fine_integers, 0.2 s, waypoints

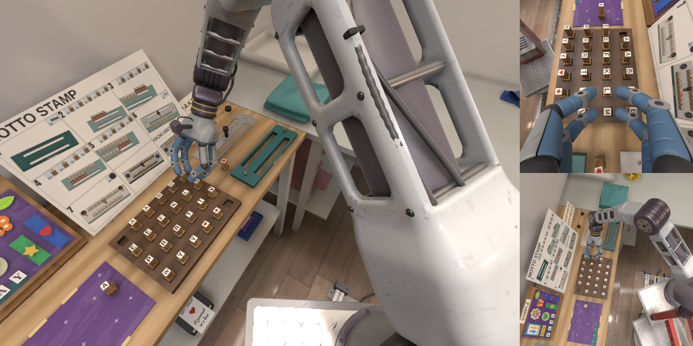R 660 387 82, -50 28 -82, 49 87 0, 25, tips 18 -21 147, 18 20 146, -18 20 146, -18 -20 146. Base. Head 2 52. Camera 278 193 578, 61 2 -79, 4 -100 0
66037,38684,8167,-6377,-24603,-1986,2513,1842,-2066,14667,1842,2047,14642,-1842,2047,14642,-1842,-2044,14641,0,0,0,405,9095

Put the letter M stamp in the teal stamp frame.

66280,38843,7216,-6377,-24624,-2011,2520,1842,-2055,14669,1842,2089,14647,-1842,2088,14647,-1842,-2086,14646,0,4,1,424,9095
